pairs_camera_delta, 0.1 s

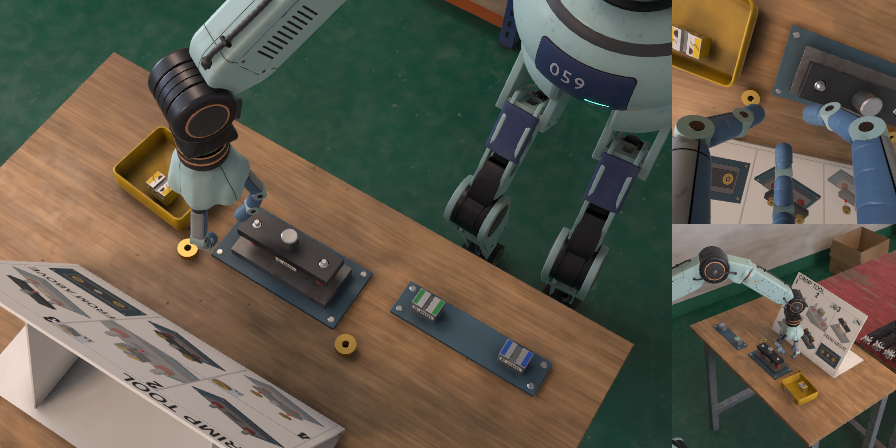R -147 -8 1254, 0 50 87, 70 62 -35, 41, tips 0 -29 146, 24 14 147, -25 14 146. Base. Camera 1191, 1 -50 -87

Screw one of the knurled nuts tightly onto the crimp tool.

position x=-38 y=+4 z=+18 rotation rx=-0.2 ry=-6.1 rz=-9.8 grip=+1 thumb thumb_x=+0 thumb_y=+0 thumb_z=+0 index index_x=+1 index_y=+0 index_z=+0 middle middle_x=+0 middle_y=+0 middle_z=+0 | base forward=+0 left=+0 turn_left=+0.0
